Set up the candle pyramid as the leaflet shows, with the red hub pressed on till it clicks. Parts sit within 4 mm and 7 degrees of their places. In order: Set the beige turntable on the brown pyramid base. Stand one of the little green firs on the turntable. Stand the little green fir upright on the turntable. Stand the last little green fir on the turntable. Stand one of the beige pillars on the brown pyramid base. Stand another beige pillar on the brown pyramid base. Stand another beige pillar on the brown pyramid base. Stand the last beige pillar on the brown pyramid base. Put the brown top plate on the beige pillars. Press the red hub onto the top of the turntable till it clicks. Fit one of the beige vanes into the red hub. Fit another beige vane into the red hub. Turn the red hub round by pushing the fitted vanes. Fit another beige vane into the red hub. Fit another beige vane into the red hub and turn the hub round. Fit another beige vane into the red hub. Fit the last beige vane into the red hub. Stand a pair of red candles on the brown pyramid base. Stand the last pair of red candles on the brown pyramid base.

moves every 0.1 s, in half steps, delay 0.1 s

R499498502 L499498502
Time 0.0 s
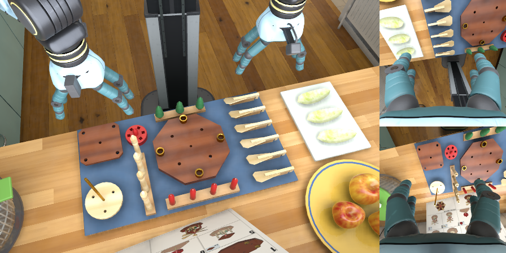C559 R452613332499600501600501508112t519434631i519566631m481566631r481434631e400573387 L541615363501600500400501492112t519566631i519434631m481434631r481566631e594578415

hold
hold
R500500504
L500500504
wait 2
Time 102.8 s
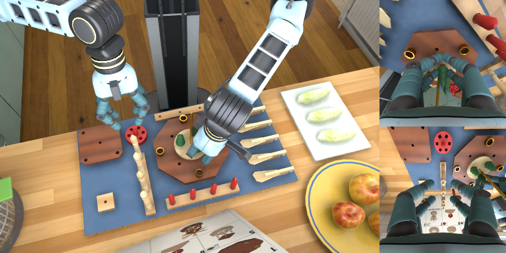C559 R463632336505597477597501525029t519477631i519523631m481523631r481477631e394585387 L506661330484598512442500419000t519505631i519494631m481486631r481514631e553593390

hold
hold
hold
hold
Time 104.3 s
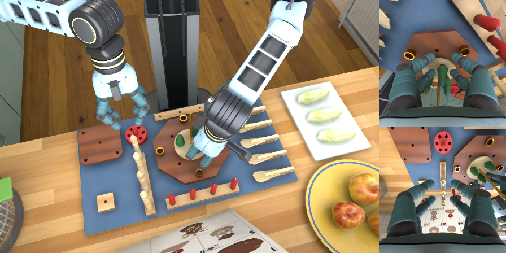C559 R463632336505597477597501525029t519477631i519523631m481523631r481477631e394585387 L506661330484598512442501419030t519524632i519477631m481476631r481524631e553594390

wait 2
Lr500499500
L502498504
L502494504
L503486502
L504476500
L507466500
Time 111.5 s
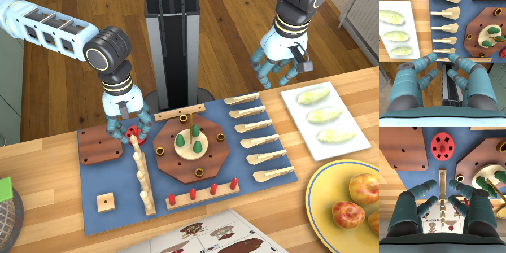C559 R464648336505597477597501525022t519481631i519519631m481519631r481481631e393592387 L544622358500600500403500475020t519518631i519482631m481483631r481518631e594574416

hold
R499500502
Rt500504500i500494500m500495500r500504500
Rm500495500
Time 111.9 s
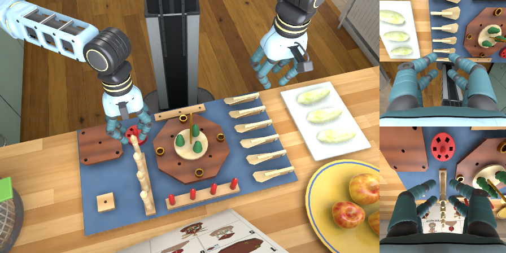C559 R464649336505597477597501525023t519480631i519520631m481520631r481481631e393592387 L544622358500600500403500475020t519518631i519482631m481483631r481518631e594574416

Rt500505500
Rt500505500i500494499m500495500r500504500
Rt500504500i500494500m500495500r500504500
Rt500505500r500504500
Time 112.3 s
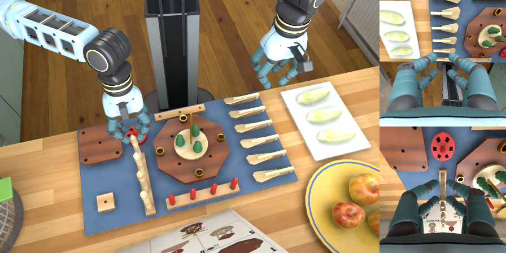C559 R464649336505597477597501525010t519486631i519513631m481514631r481485631e393592387 L544622358500600500403500475020t519518631i519482631m481483631r481518631e594574416

Rt500505500i500495500m500501500r500499500
Ri500495500m500501500r500499500
Rt500505500i500495500
Rt500505500
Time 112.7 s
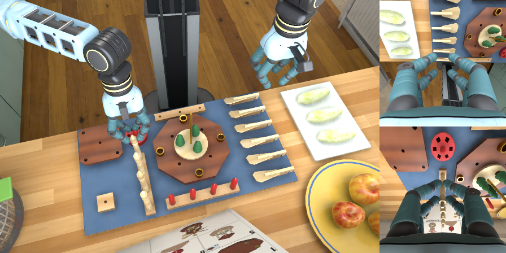C559 R464649336505597477597501525000t519491631i519507631m481514632r481485631e393592387 L544622358500600500403500475020t519518631i519482631m481483631r481518631e594574416

Rt500502499i500496498m500494498r500505498
Rt500505497i500490495m500488496r500511496
Rt500507496i500487493m500485494r500514495
Ri500488494m500487495
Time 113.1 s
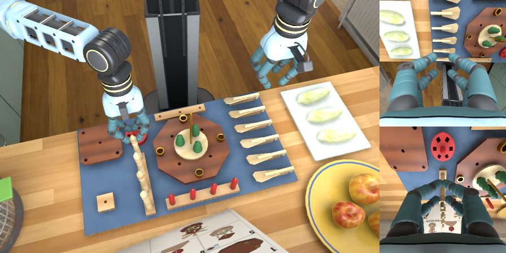C559 R464649336505597477597501525000t519493630i519505631m481512631r481486631e393592387 L544622358500600500403500475020t519518631i519482631m481483631r481518631e594574416

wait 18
R501494503
R499490502
R499484502
R498480503
R499474506
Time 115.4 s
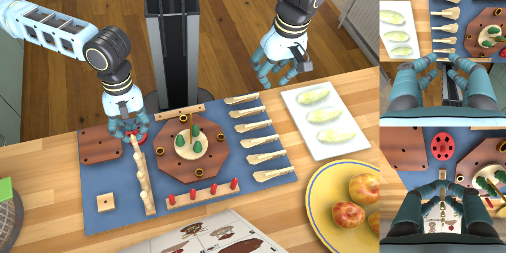C559 R464647336505597477597501525000t519494630i519505631m481512631r481487631e393591387 L544622358500600500403500475020t519518631i519482631m481483631r481518631e594574416

R497468508
R498462511498500499500
R502462515
R508462521
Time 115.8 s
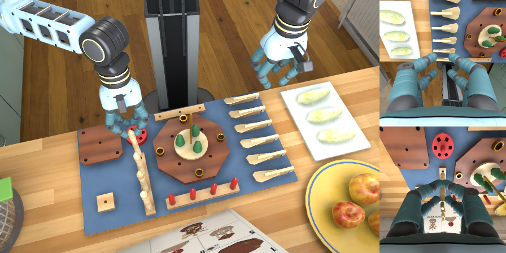C559 R463642337505597477597500525000t519494630i519505631m481512631r481487631e393590388 L544622358500600500403500475020t519518631i519482631m481483631r481518631e594574416

R513468532
R521476542499500502500 L499498502
R527484550
R536488556
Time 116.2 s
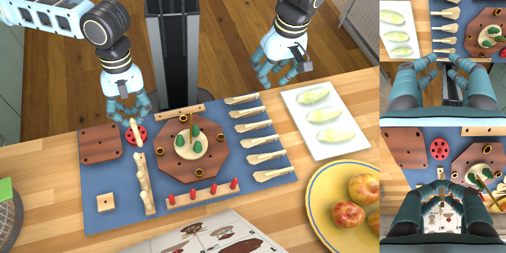C559 R466637342506597476597501525000t519494630i519505631m481512631r481487631e392587388 L544622358500600500403500475020t519518631i519482631m481483631r481518631e594574416

R538492559
R542496562
R545498559
R550498555
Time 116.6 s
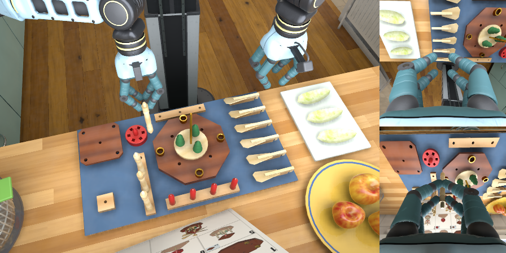C559 R472635351505597475597501525000t519494630i519505631m481512631r481487631e395587386 L544622358500600500403500475020t519518631i519482631m481483631r481518631e594574416

R556498547
R561498538e554492482 L499500502
R566498527
R570498520
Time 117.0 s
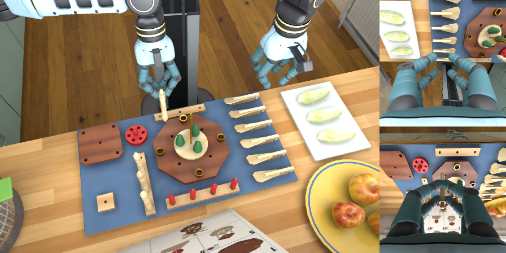C559 R482635360505597476597502525000t519494630i519505631m481512631r481487631e403586383 L544622358500600500403500475020t519518631i519482631m481483631r481518631e594574416

R569500515
R565502510
R557506503
R549508493
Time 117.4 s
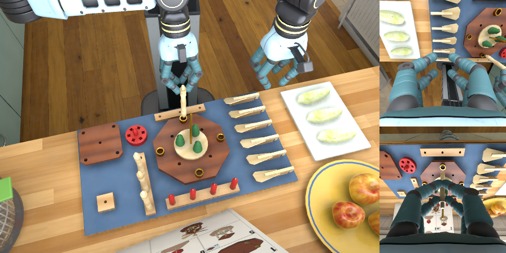C559 R494635362504597476597502525000t519494630i519505631m481512631r481487631e415585381 L544622358500600500403500475020t519518631i519482631m481483631r481518631e594574416

R541510483
R533510478
R523512479
R515512483
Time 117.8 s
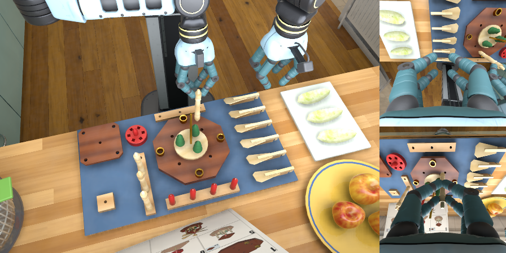C559 R503637360504597476597502525000t519494630i519505631m481512631r481487631e423586380 L544622358500600500403500475020t519518631i519482631m481483631r481518631e594574416

R509512489
R504514493
R501514498
R499512502
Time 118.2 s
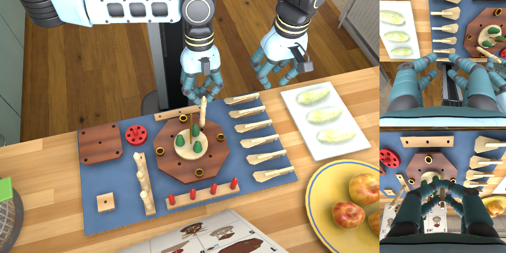C559 R505639357505597476597501525000t519494630i519505631m481512631r481487631e426587380 L544622358500600500403500475020t519518631i519482631m481483631r481518631e594574416

R496510502
R496508502
R496506502
R499504502
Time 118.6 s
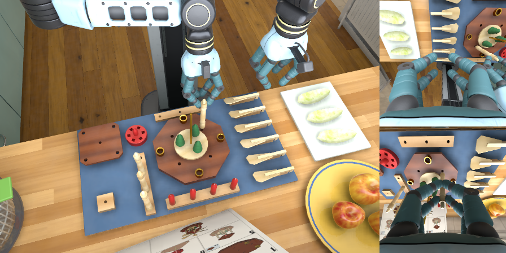C559 R505642357505597476597501525000t519494630i519505631m481512631r481487631e426588380 L544622358500600500403500475020t519518631i519482631m481483631r481518631e594574416

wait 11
R496498502
hold
hold
R496500502
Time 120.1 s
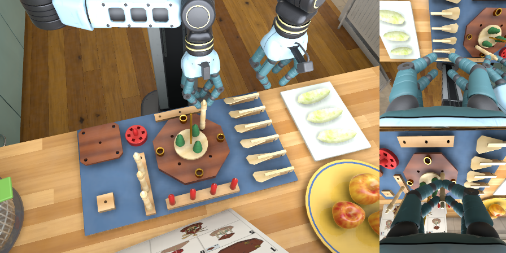C559 R505642357505597476597501525000t519494630i519505631m481512631r481487631e426588380 L544622358500600500403500475020t519518631i519482631m481483631r481518631e594574416

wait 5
R498500503
R497500505
R497502505
hold
R498504503
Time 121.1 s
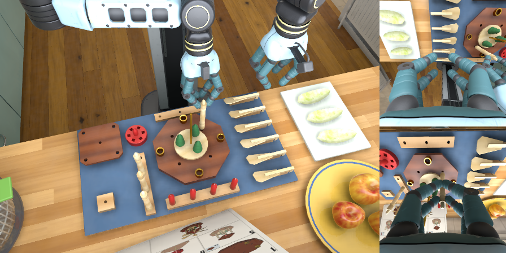C559 R505643357505597476597501525000t519494630i519505631m481512631r481487631e425589380 L544622358500600500403500475020t519518631i519482631m481483631r481518631e594574416

R498506503
R498508503
R496506502
R496506502
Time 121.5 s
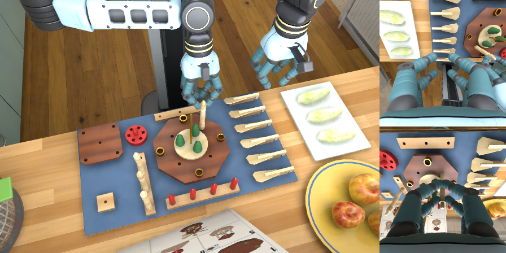C559 R505644357505597476597501525000t519494630i519505631m481512631r481487631e425589380 L544622358500600500403500475020t519518631i519482631m481483631r481518631e594574416

R496506502
R497508501
R497506501
R497506501
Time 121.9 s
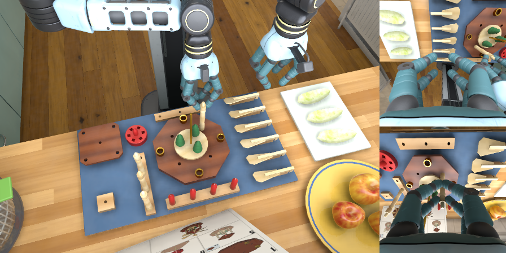C559 R505645357505597476597501525000t519494630i519505631m481512631r481487631e425590380 L544622358500600500403500475020t519518631i519482631m481483631r481518631e594574416

R498504503
R498504503
hold
hold
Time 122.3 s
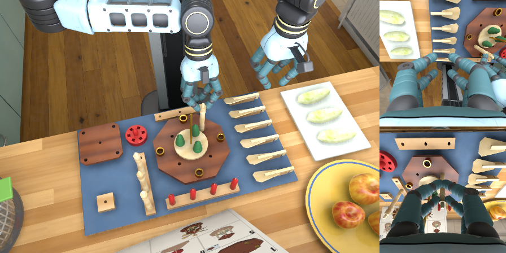C559 R505646357505597476597501525000t519494630i519505631m481512631r481487631e425590380 L544622358500600500403500475020t519518631i519482631m481483631r481518631e594574416

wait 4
Ri500489495
Rt500501498i500496497m500494497r500506497
Rt500491501i500509500m500504500r500497500
Rt500485501i500516500m500510500r500492500
Ri500516501m500510500r500491501
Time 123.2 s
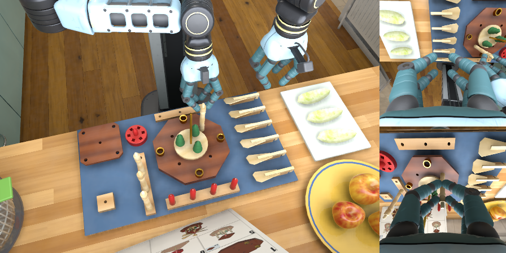C559 R505646357505597476597501525002t519490630i519508630m481513631r481485631e425590380 L544622358500600500403500475020t519518631i519482631m481483631r481518631e594574416

Rm500509500
Rm500504500r500496500
Rm500501500r500499500
hold
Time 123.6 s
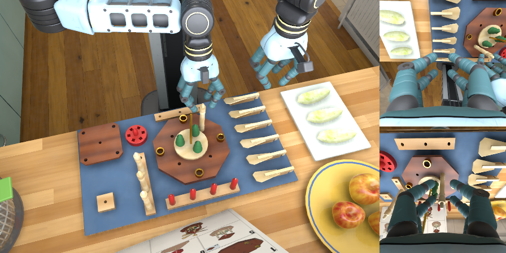C559 R505646357505597476597501525027t519479631i519521631m481522631r481478631e425590380 L544622358500600500403500475020t519518631i519482631m481483631r481518631e594574416

hold
hold
R498492503
R498486503
R497474505
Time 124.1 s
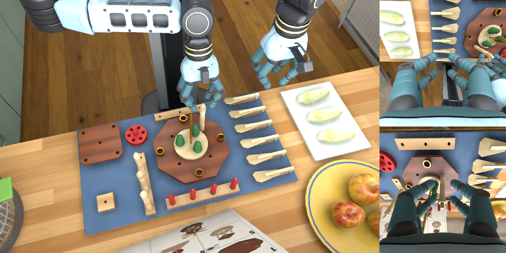C559 R505646357505597476597501525027t519478631i519522631m481522631r481478631e425590380 L544622358500600500403500475020t519518631i519482631m481483631r481518631e594574416

R496466507
R495458508
R495458508
R496466507
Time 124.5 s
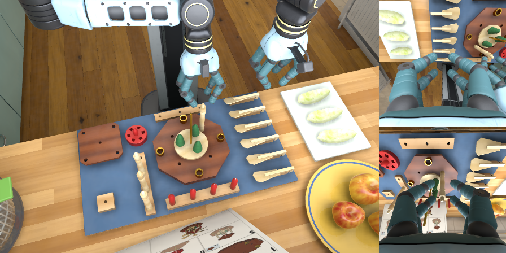C559 R505641358505597476597501525027t519478631i519522631m481522631r481478631e425588380 L544622358500600500403500475020t519518631i519482631m481483631r481518631e594574416

R497478505
R498488503
hold
hold
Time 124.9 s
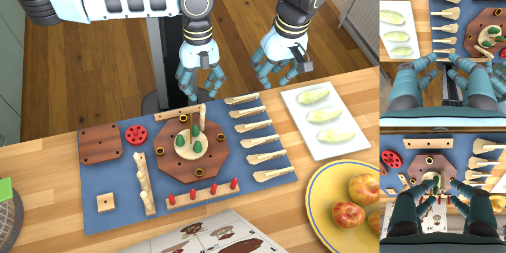C559 R504636359505597476597501525027t519478631i519522631m481522631r481478631e425586380 L544622358500600500403500475020t519518631i519482631m481483631r481518631e594574416

hold
R492498502
R484498499
R471496498
R458494495
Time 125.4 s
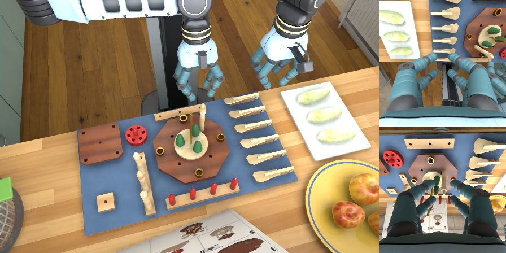C559 R503636358505597476597501525027t519478631i519522631m481522631r481478631e424586380 L544622358500600500403500475020t519518631i519482631m481483631r481518631e594574416

R440492493
R430492491503500499500
R422492489
R420494485
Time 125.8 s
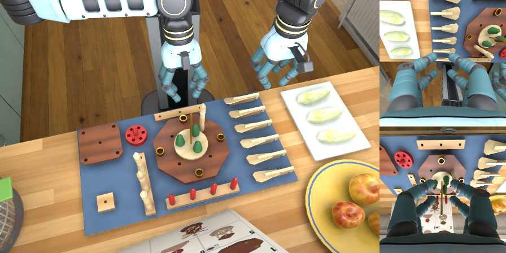C559 R493635357506597476597500525027t519478631i519522631m481522631r481478631e415586381 L544622358500600500403500475020t519518631i519482631m481483631r481518631e594574416

R425496477
R433498467e448498515
R442500454
R448500444
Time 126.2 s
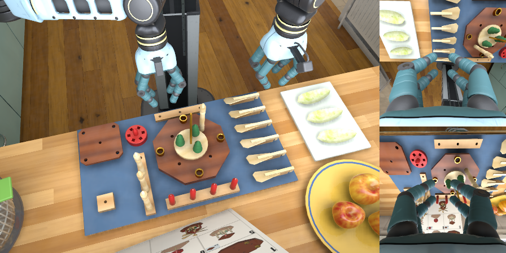C559 R480634352506597477597500525027t519478631i519522631m481522631r481478631e403586383 L544622358500600500403500475020t519518631i519482631m481483631r481518631e594574416

R453504432
R456506427
R458508428
R462508433
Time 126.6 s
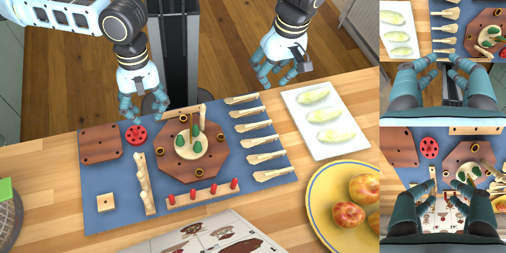C559 R472635340506597478597500525027t519478631i519522631m481522631r481478631e399587385 L544622358500600500403500475020t519518631i519482631m481483631r481518631e594574416

R468510442
R474512448
R483516459
R490520468
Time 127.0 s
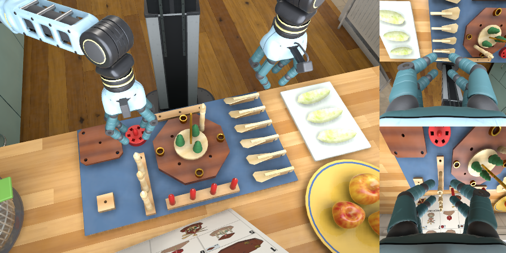C559 R467637329506597478597500525027t519478631i519522631m481522631r481478631e399588385 L544622358500600500403500475020t519518631i519482631m481483631r481518631e594574416

R497522479
R500522488
R500522496
R500520500
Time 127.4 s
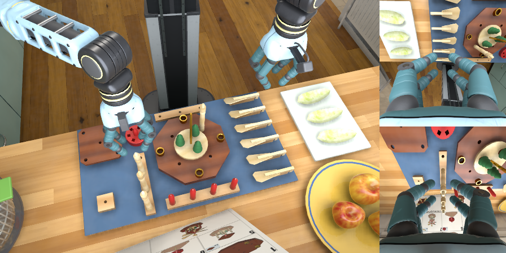C559 R466641325505597477597500525027t519478631i519522631m481522631r481478631e401589384 L544622358500600500403500475020t519518631i519482631m481483631r481518631e594574416

R499520502
R499518502
R499516502
R499512502
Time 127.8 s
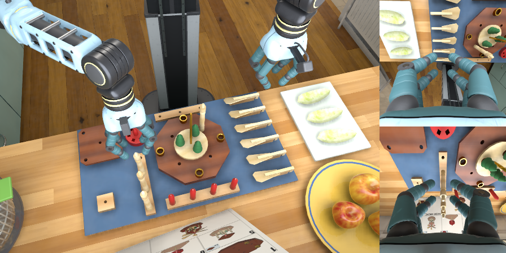C559 R466645325505597477597501525027t519478631i519522631m481522631r481478631e401591384 L544622358500600500403500475020t519518631i519482631m481483631r481518631e594574416

R501508503
R500506504
hold
hold
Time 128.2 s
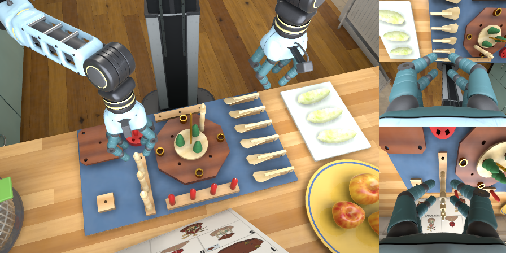C559 R466647325505597477597501525027t519478631i519522631m481522631r481478631e401592384 L544622358500600500403500475020t519518631i519482631m481483631r481518631e594574416

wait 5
R499500502m500499500r500501500
R499502502t500501500i500499500
R499506502t500505498i500493498m500494498r500506498
R499506502t500502500i500498500m500498500r500502500
R499506502t500503499i500495499m500496499r500505499
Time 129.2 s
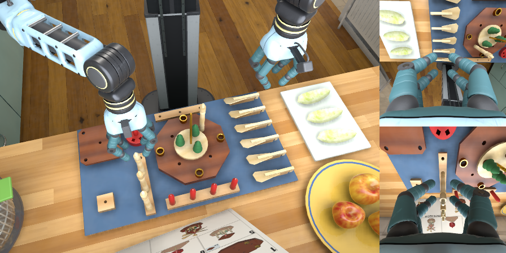C559 R466648325505597477597501525025t519480631i519521631m481521631r481479631e401592384 L544622358500600500403500475020t519518631i519482631m481483631r481518631e594574416

R499504502t500499501i500501501m500502501r500499501
R499504502m500501501
Rm500501501
hold
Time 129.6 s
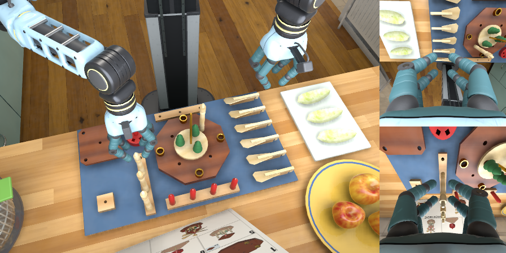C559 R467649325505597477597500525021t519481631i519518631m481519631r481481631e401593384 L544622358500600500403500475020t519518631i519482631m481483631r481518631e594574416

Ri500501500
Rt500506500i500495500m500495500r500505500
hold
Rm500495500r500505500
Rt500506500i500495500m500495500r500505500
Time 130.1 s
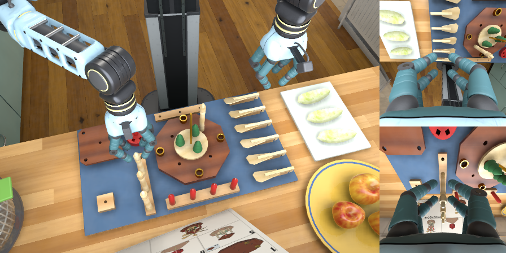C559 R467649325505597477597501525016t519484631i519516631m481517631r481483631e401593384 L544622358500600500403500475020t519518631i519482631m481483631r481518631e594574416

Rt500506500i500495500m500495500r500505500
Ri500495500m500497500r500503500
Rt500506500i500495500m500500499r500500499
Rt500505500i500495500m500500499r500500499
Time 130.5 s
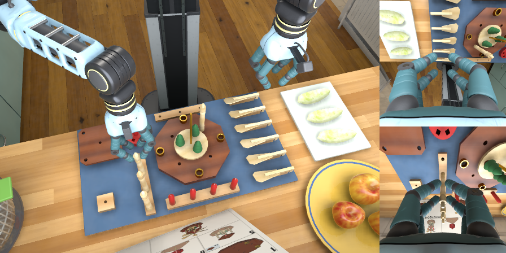C559 R467649325505597477597501525004t519491631i519511631m481514632r481486632e401593384 L544622358500600500403500475020t519518631i519482631m481483631r481518631e594574416

Ri500495500
Rt500502498i500496498m500493498r500507498
Rt500505496i500492495m500488496r500512496
Rt500506496i500489494m500486495r500514495
Ri500490495
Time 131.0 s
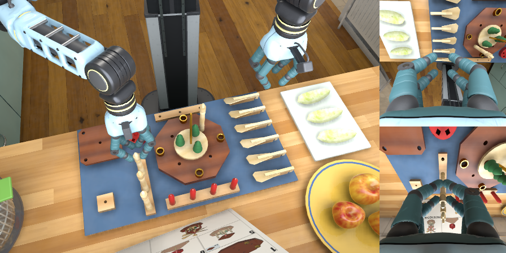C559 R466649325505597477597501525000t519495630i519507631m481513631r481487631e401593384 L544622358500600500403500475020t519518631i519482631m481483631r481518631e594574416

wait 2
R499496502
R499494502
R499488502
R499484502
R500476504
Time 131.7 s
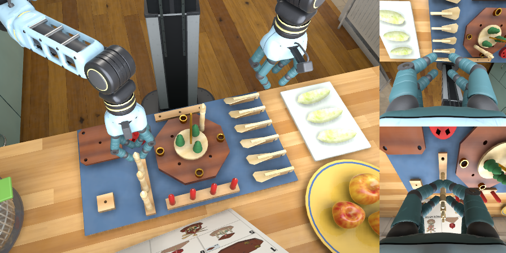C559 R466648325505597477597501525000t519495630i519507630m481513631r481487631e401593384 L544622358500600500403500475020t519518631i519482631m481483631r481518631e594574416

R499472506
R499466509
R500462512
R503460518500498500500
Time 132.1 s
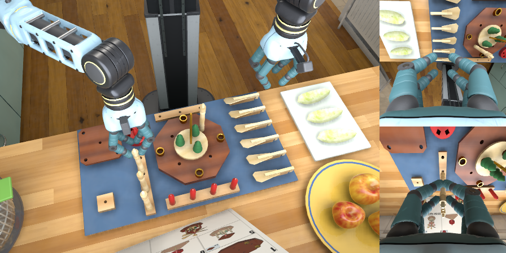C559 R466644325505597477597501525000t519495630i519507630m481513631r481487631e401591384 L544622358500600500403500475020t519518631i519482631m481483631r481518631e594574416

R506462528500496500500
R511470540500492500500
R514478549502488501500
R518488558502486501500e490490505 Le496500495
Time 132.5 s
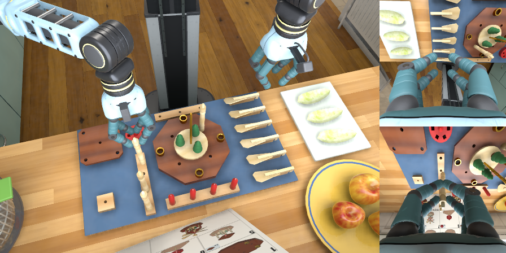C559 R468637329506597477596500527000t519495630i519507630m481513631r481487631e400588384 L544622358500600500403500475020t519518631i519482631m481483631r481518631e594574416

R522494563503484499500
R523500564501484498500
R527500559501484498500
R529502551500484500500
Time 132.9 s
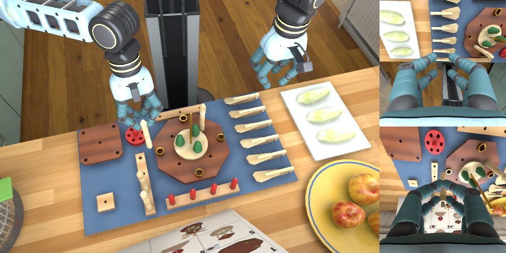C559 R471636339508597478593500536000t519495630i519507630m481513631r481487631e397587385 L544622358500600500403500475020t519518631i519482631m481483631r481518631e594574416

R533502545502486501500
R534504536502488501500
R534506528500488500500
R531508522501490498500
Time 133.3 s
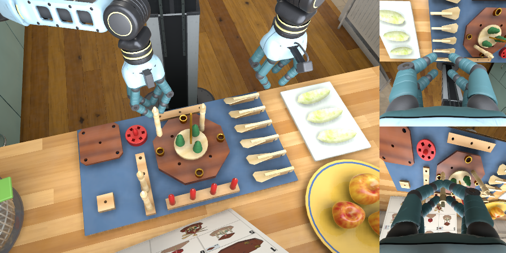C559 R477636347510597479590501544000t519495630i519507630m481513631r481487631e399587385 L544622358500600500403500475020t519518631i519482631m481483631r481518631e594574416

R527510517501492498500
R520512513
R512514507500496500500
R505514503
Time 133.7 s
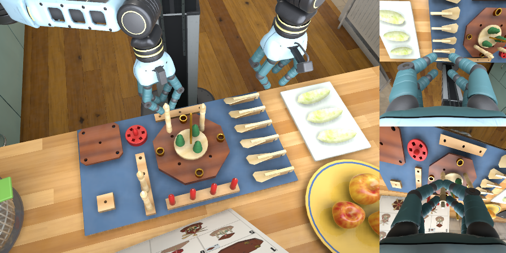C559 R482638350511597480588500548000t519495630i519507630m481513631r481487631e402588383 L544622358500600500403500475020t519518631i519482631m481483631r481518631e594574416

R501514503
R499512502
R499512502
R499508502
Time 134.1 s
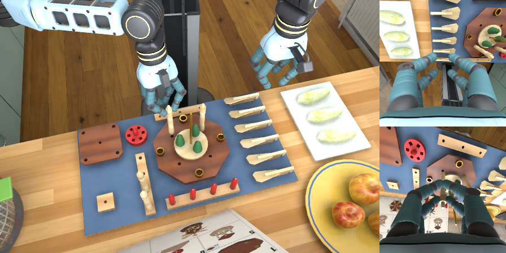C559 R483641351511597480587500549000t519495630i519507630m481513631r481487631e403589383 L544622358500600500403500475020t519518631i519482631m481483631r481518631e594574416

R499506502
hold
hold
hold
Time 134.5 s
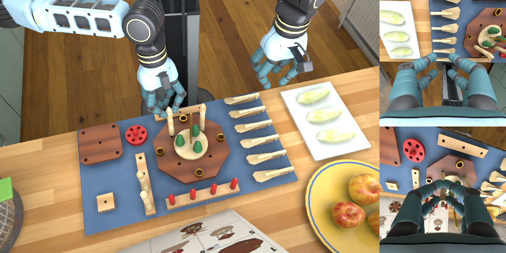C559 R483642350511597480587500549000t519495630i519507630m481513631r481487631e403590383 L544622358500600500403500475020t519518631i519482631m481483631r481518631e594574416

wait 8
R498500503
hold
R499502502
hold
R500504500
R501506503
R501508503
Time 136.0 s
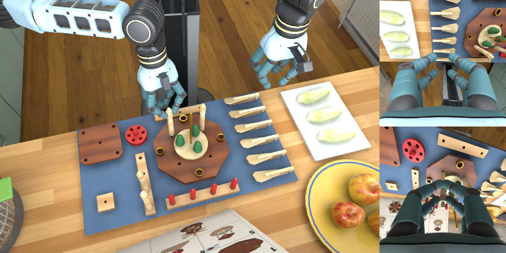C559 R483643350511597480587500549000t519495630i519507630m481513631r481487631e403590383 L544622358500600500403500475020t519518631i519482631m481483631r481518631e594574416

R498508503
R496506502
R496506502
R499506502
